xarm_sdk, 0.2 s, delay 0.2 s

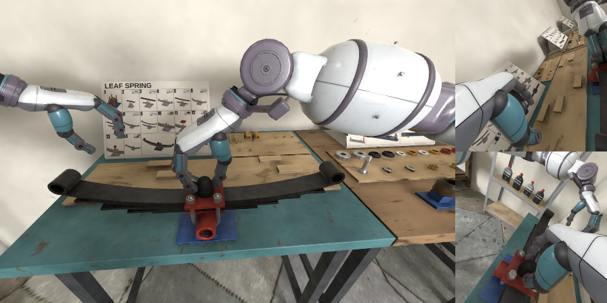R 574 25 130, 0 0 -100, -2 100 0, 27, tips 21 33 153, 34 81 155, 9 78 154. L 718 298 170, 17 -20 -97, -63 73 -26, 57, tips 21 -19 153, 30 -97 155, 6 -96 155. Base. Head -4 31. Camera 272 -6 386, 85 -6 -52, -7 -100 0
right.set_servo_cartesian([574.0, 25.1, 130.0, 179.9, 0.1, -179.1])
right.set_gripper_position(190)
right.move_thumb(21.2, 32.6, 153.3)
right.move_index(33.8, 81.1, 154.8)
right.move_middle(8.7, 78.1, 154.4)
left.set_servo_cartesian([718.2, 298.0, 169.7, -164.8, 0.0, -139.3])
left.set_gripper_position(407)
left.move_thumb(21.3, -19.0, 152.9)
left.move_index(29.9, -96.7, 154.8)
left.move_middle(5.8, -96.1, 154.7)
base.move(0.0, 0.0, 0.0)
head.move(-4.0, 31.0)

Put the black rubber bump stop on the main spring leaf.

right.set_servo_cartesian([577.2, 22.8, 123.3, 180.0, 0.0, -179.1])
right.set_gripper_position(83)
right.move_thumb(23.4, 58.6, 145.3)
right.move_index(31.9, 67.1, 150.8)
right.move_middle(7.8, 65.2, 149.3)
left.set_servo_cartesian([718.5, 298.0, 169.5, -164.8, 0.0, -139.3])
left.set_gripper_position(405)
left.move_thumb(21.3, -19.3, 152.8)
left.move_index(29.8, -96.6, 154.8)
left.move_middle(5.8, -96.0, 154.7)
base.move(0.0, 0.1, 0.0)
